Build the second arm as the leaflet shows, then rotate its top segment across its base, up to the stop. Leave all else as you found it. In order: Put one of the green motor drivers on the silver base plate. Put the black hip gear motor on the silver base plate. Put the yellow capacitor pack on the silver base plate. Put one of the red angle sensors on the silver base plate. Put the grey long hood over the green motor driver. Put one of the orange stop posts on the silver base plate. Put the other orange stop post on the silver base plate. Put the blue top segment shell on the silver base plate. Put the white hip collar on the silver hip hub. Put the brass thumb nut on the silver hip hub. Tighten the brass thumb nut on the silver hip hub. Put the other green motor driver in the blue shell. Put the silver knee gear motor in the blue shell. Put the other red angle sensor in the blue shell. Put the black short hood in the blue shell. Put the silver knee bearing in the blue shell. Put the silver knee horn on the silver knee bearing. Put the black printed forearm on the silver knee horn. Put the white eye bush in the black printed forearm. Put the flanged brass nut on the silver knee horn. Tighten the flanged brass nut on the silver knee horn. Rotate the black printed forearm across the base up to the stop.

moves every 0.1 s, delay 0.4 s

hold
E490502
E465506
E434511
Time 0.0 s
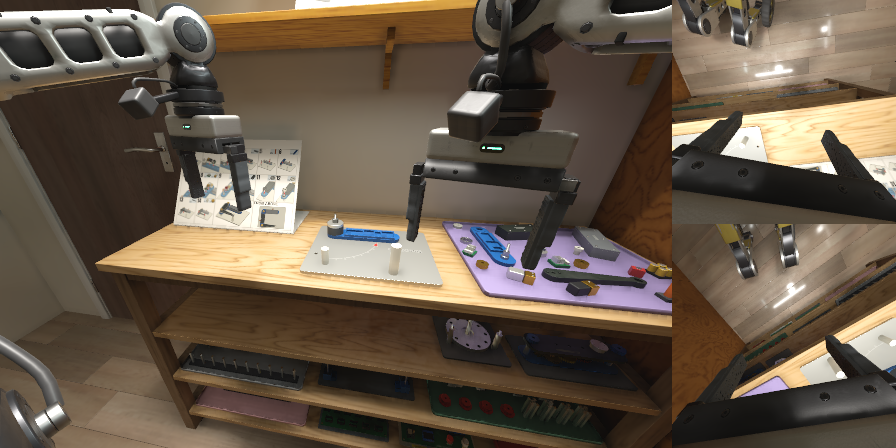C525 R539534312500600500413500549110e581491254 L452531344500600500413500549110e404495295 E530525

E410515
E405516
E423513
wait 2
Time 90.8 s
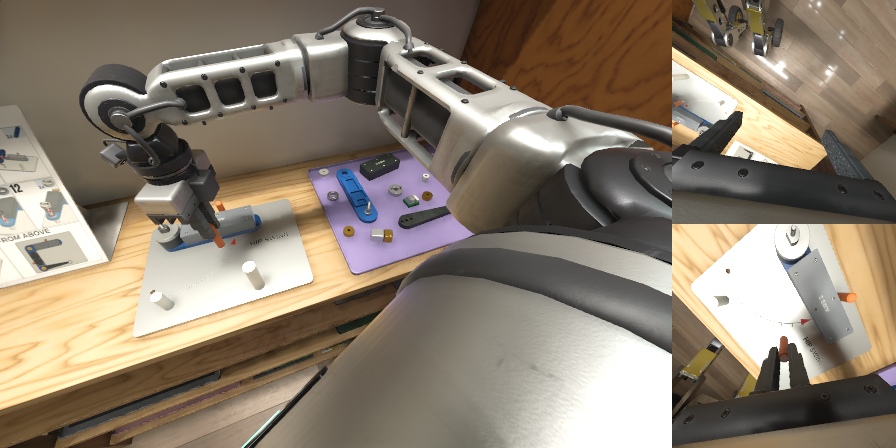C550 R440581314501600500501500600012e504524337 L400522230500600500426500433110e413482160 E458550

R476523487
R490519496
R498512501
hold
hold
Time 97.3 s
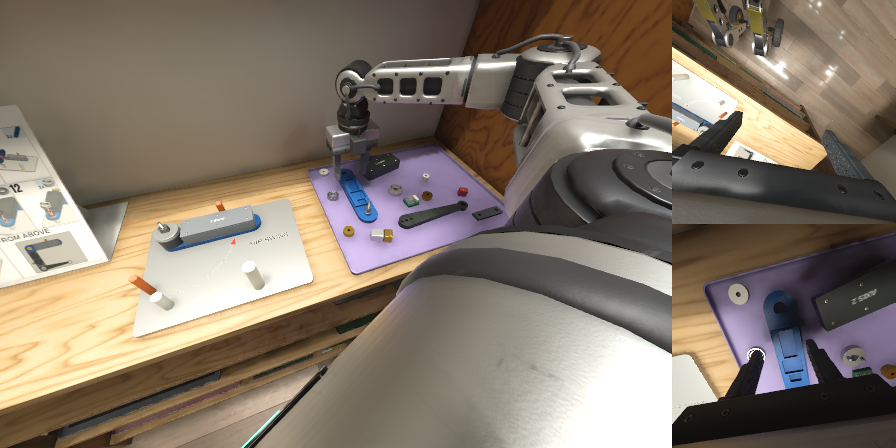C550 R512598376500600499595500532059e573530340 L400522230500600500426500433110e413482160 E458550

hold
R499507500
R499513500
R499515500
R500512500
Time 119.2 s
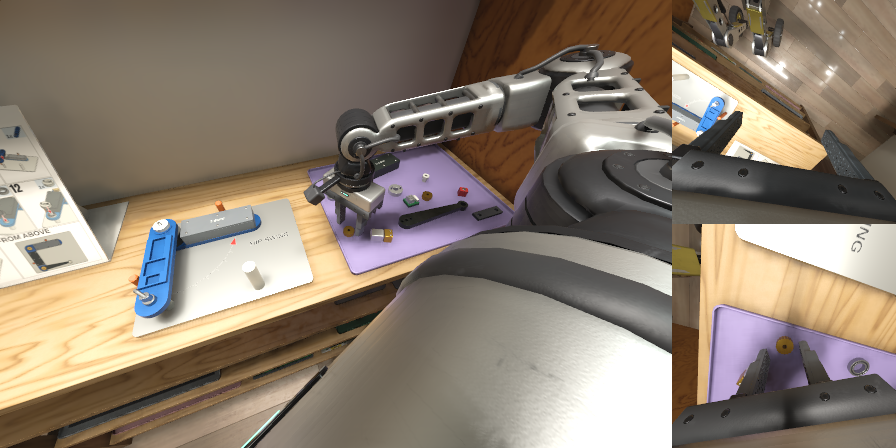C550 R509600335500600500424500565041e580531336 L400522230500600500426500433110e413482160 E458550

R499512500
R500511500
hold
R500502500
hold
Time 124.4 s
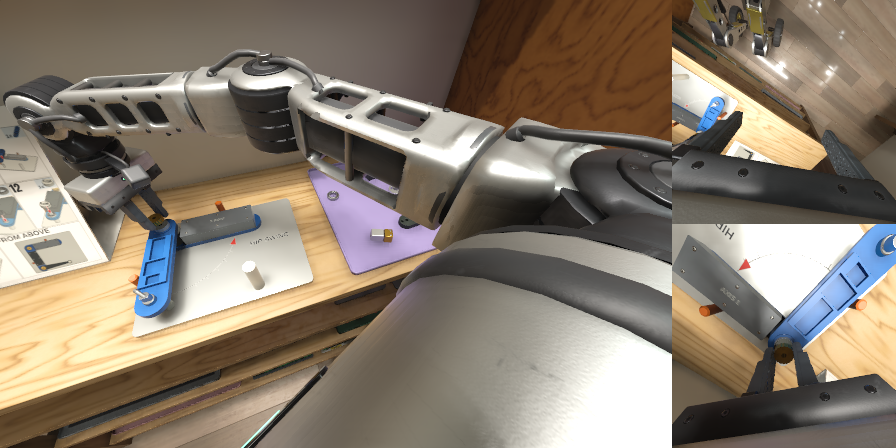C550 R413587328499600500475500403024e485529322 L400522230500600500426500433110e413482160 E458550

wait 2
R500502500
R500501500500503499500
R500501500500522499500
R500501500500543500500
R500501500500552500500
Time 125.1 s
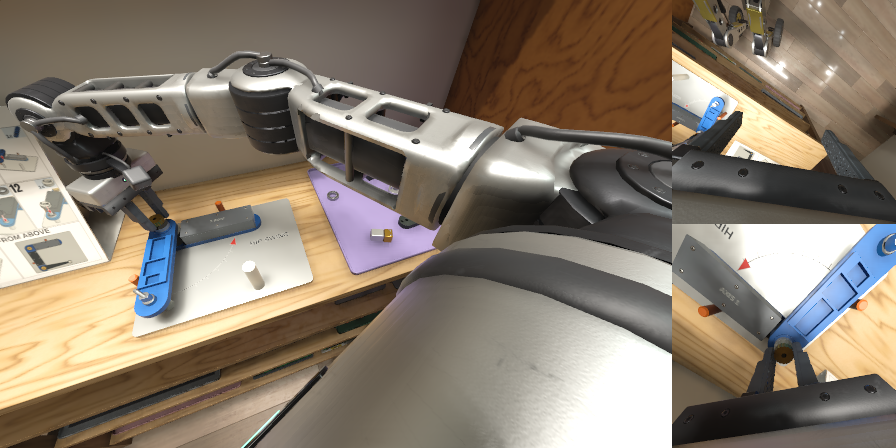C550 R412588328499600500475500403024e485529321 L400522230500600500426500433110e413482160 E458550

R500501500500554500500
R500501500500554500500
R500501500500554500500
R500501500500554500500
R500501500500555500500
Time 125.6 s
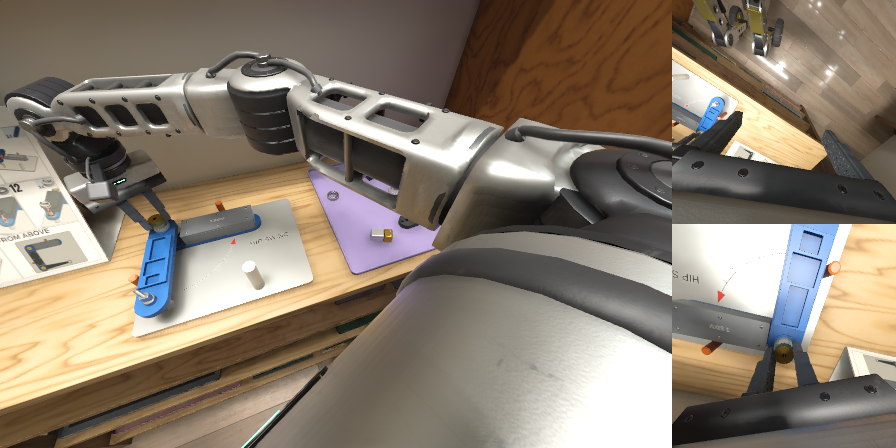C550 R413588328500600500423500436024e484529321 L400522230500600500426500433110e413482160 E458550

R500501500500555500500
R500501500500554500500
R500501500500554500500
R500501500500554500500
R500500500500554500500
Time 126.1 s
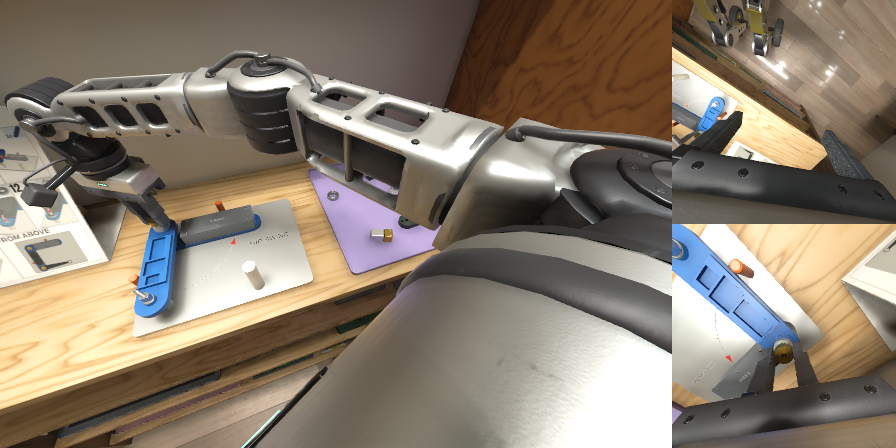C550 R413588328500600500408500540024e484529321 L400522230500600500426500433110e413482160 E458550

R500500500500554500500
R500500500500555500500
R500500500500555500500
R500500500500554500500
R500500500500554500500
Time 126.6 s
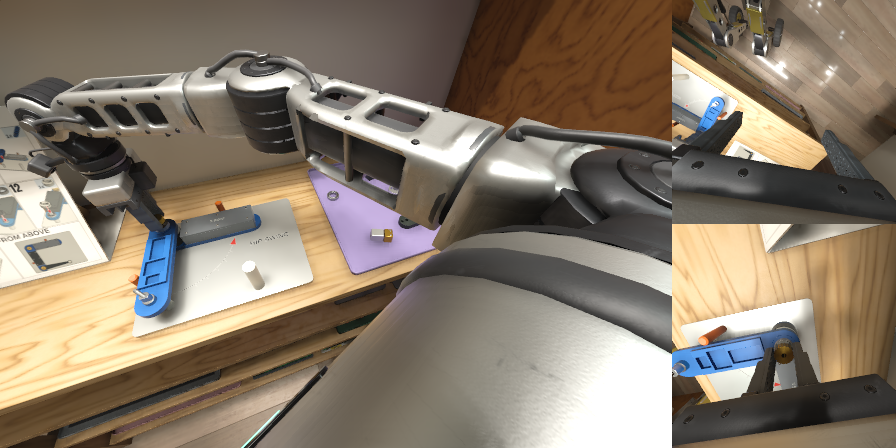C550 R413588328500600500474500597024e484528321 L400522230500600500426500433110e413482160 E458550

R500500500500554500500
R500500500500554500500
R500500500500554500500
R500500500500554500500
R500500500500554500500
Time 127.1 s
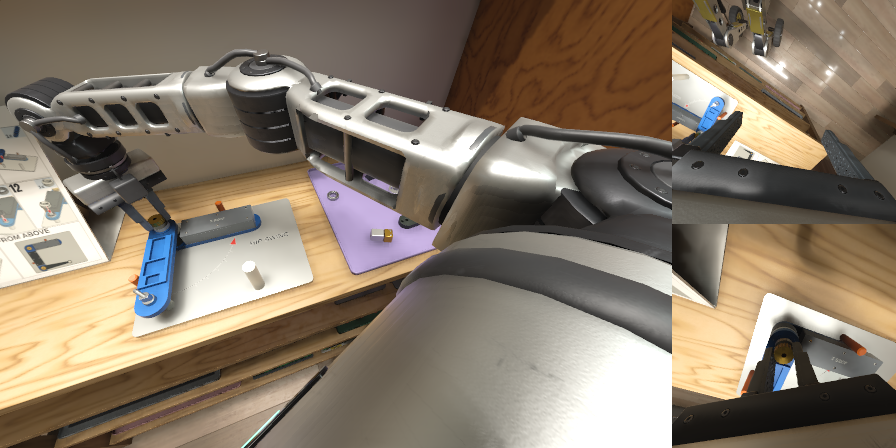C550 R413588328500600500575500566024e484528321 L400522230500600500426500433110e413482160 E458550

R500500501500554500500
R500500501500555500500
R500500500501551500500
R500500500500532500500
R500500500500512500500
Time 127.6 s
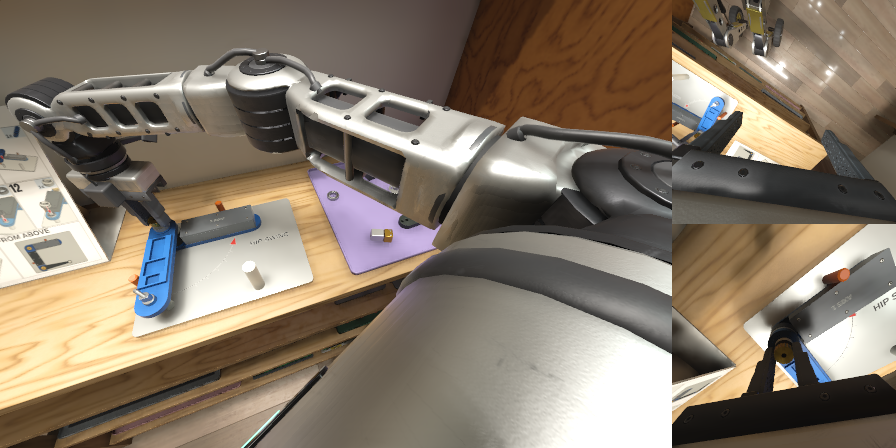C550 R413588328500600499596500473024e484528321 L400522230500600500426500433110e413482160 E458550

hold
hold
R500500500500500500510
R500500500500500500508
hold
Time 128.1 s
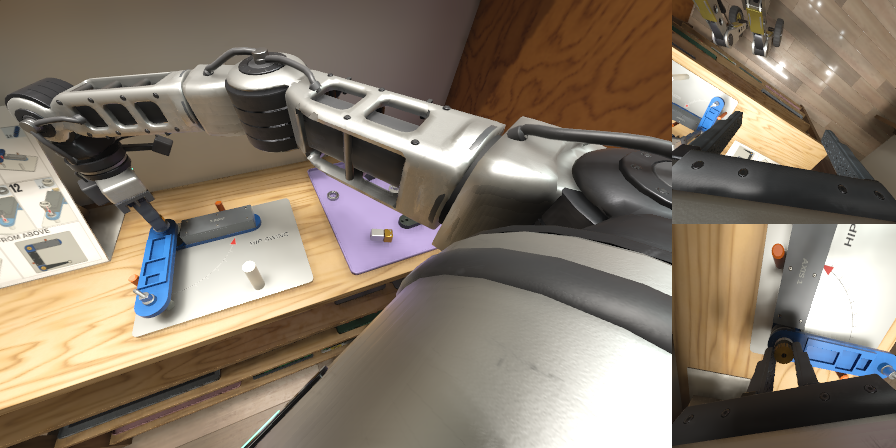C550 R413588328500600500572500431024e484528321 L400522230500600500426500433110e413482160 E458550

hold
R500500500500496500500
R500500500500478500500
R500500500500458500500
R500500500500448500500
R500500500500446500500
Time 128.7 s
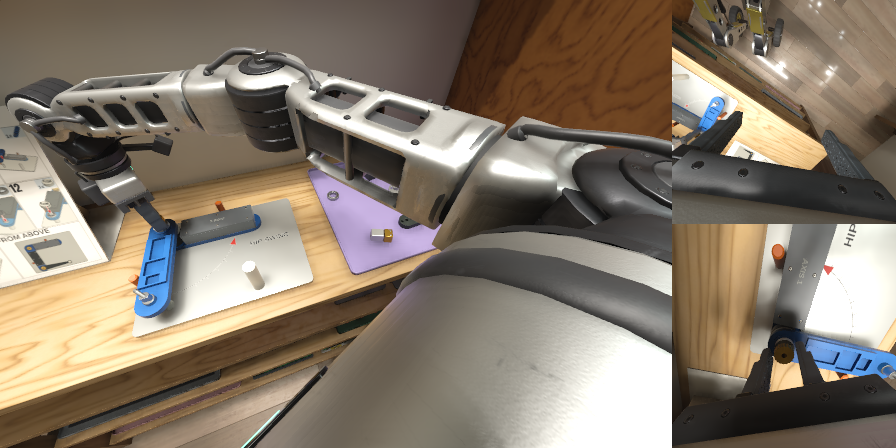C550 R413588328500600500572500430032e484528321 L400522230500600500426500433110e413482160 E458550

R500500500500445500500
R500501500500445500500
R500501500500446500500
R500500500500446500500
R500499500500446500500
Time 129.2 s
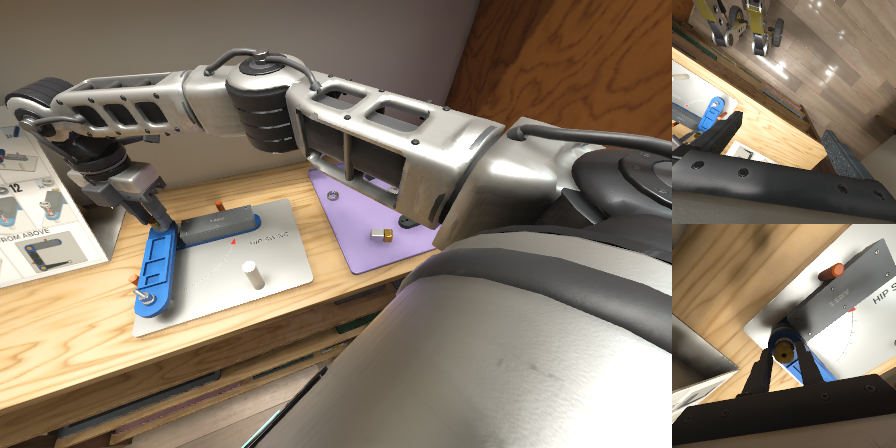C550 R413588328500600500600500505032e484528321 L400522230500600500426500433110e413482160 E458550

R500500500500446500500
R500500500500446500500
R500500500500446500500
R500500500500446500500
R500500500500446500500
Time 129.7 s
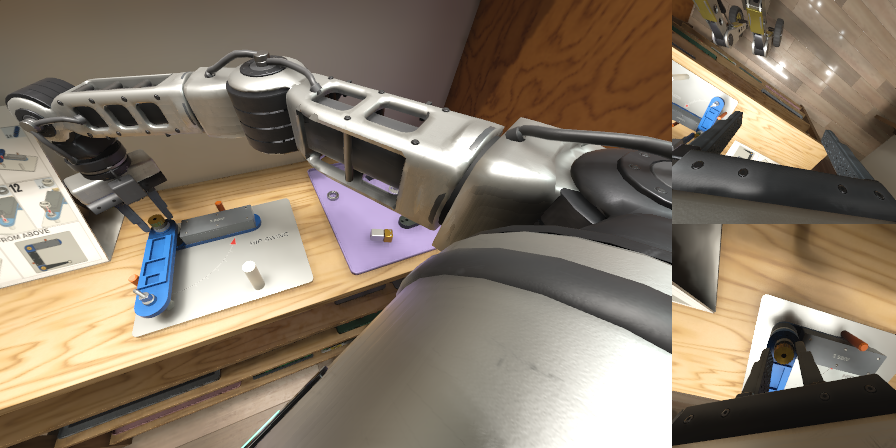C550 R413588328500600500549500587032e484529321 L400522230500600500426500433110e413482160 E458550

R500500500500446500500
R500500500500446500500
R500500500500446500500
R500500501500445500500
R500500501500445500500
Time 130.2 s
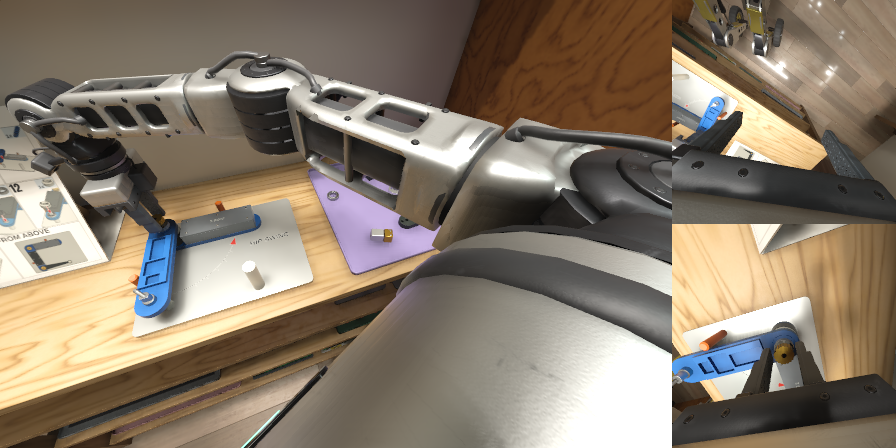C550 R413588328500600500453500588032e484529321 L400522230500600500426500433110e413482160 E458550

R500500500500446500500
R500500500500446500500
R500500500500446500500
R500500500500446499500
R500500500500446499500
